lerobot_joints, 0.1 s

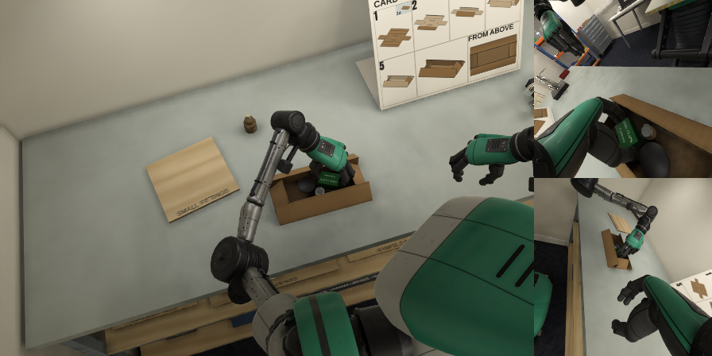R joints 130 89 -113 135 104 -60 -12, 375 -204 135, -1 0 -100, 55 83 0, 34, tips 15 23 124, 23 71 126, 6 72 126, -9 40 66, -21 39 59. L joints 63 26 -46 79 89 -98 -74, 502 83 27, 1 0 -100, 44 90 0, 45, tips 15 -15 124, 24 -75 125, 7 -75 125, -10 -43 56, -22 -42 51. Torso joints 229. Base. Camera -63 243 1082, 50 0 -87, -17 -98 -10
{"right_j1.pos": 129.6, "right_j2.pos": 89.3, "right_j3.pos": -112.6, "right_j4.pos": 134.8, "right_j5.pos": 104.2, "right_j6.pos": -59.8, "right_j7.pos": -12.3, "right_grip.pos": 35, "right_thumb_x.pos": 14.5, "right_thumb_y.pos": 22.5, "right_thumb_z.pos": 124.4, "right_index_x.pos": 23.4, "right_index_y.pos": 71.1, "right_index_z.pos": 125.6, "right_middle_x.pos": 6.4, "right_middle_y.pos": 71.9, "right_middle_z.pos": 125.7, "right_ring_x.pos": -9.5, "right_ring_y.pos": 39.9, "right_ring_z.pos": 65.7, "right_little_x.pos": -21.4, "right_little_y.pos": 39.4, "right_little_z.pos": 59.3, "left_j1.pos": 63.0, "left_j2.pos": 26.3, "left_j3.pos": -45.6, "left_j4.pos": 79.0, "left_j5.pos": 89.4, "left_j6.pos": -98.0, "left_j7.pos": -73.8, "left_grip.pos": 47, "left_thumb_x.pos": 15.2, "left_thumb_y.pos": -14.8, "left_thumb_z.pos": 124.5, "left_index_x.pos": 23.6, "left_index_y.pos": -74.8, "left_index_z.pos": 125.2, "left_middle_x.pos": 6.6, "left_middle_y.pos": -74.5, "left_middle_z.pos": 125.3, "left_ring_x.pos": -9.9, "left_ring_y.pos": -42.5, "left_ring_z.pos": 56.0, "left_little_x.pos": -22.0, "left_little_y.pos": -41.8, "left_little_z.pos": 51.3, "t1.pos": 229.0, "forward.pos": 0.0, "left.pos": 0.0, "turn_left.pos": 0.0}

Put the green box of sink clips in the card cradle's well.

{"right_j1.pos": 129.6, "right_j2.pos": 89.3, "right_j3.pos": -112.6, "right_j4.pos": 134.8, "right_j5.pos": 104.3, "right_j6.pos": -59.8, "right_j7.pos": -12.3, "right_grip.pos": 35, "right_thumb_x.pos": 14.7, "right_thumb_y.pos": 22.6, "right_thumb_z.pos": 124.4, "right_index_x.pos": 23.4, "right_index_y.pos": 71.2, "right_index_z.pos": 125.6, "right_middle_x.pos": 6.3, "right_middle_y.pos": 71.9, "right_middle_z.pos": 125.7, "right_ring_x.pos": -9.5, "right_ring_y.pos": 39.9, "right_ring_z.pos": 65.5, "right_little_x.pos": -21.2, "right_little_y.pos": 39.4, "right_little_z.pos": 59.2, "left_j1.pos": 62.9, "left_j2.pos": 26.3, "left_j3.pos": -45.6, "left_j4.pos": 78.9, "left_j5.pos": 89.4, "left_j6.pos": -98.0, "left_j7.pos": -73.9, "left_grip.pos": 31, "left_thumb_x.pos": 17.8, "left_thumb_y.pos": -32.8, "left_thumb_z.pos": 121.5, "left_index_x.pos": 22.9, "left_index_y.pos": -65.9, "left_index_z.pos": 124.4, "left_middle_x.pos": 6.2, "left_middle_y.pos": -65.5, "left_middle_z.pos": 123.1, "left_ring_x.pos": -10.0, "left_ring_y.pos": -42.2, "left_ring_z.pos": 55.6, "left_little_x.pos": -21.3, "left_little_y.pos": -41.1, "left_little_z.pos": 52.1, "t1.pos": 228.9, "forward.pos": 0.0, "left.pos": 0.0, "turn_left.pos": 0.0}
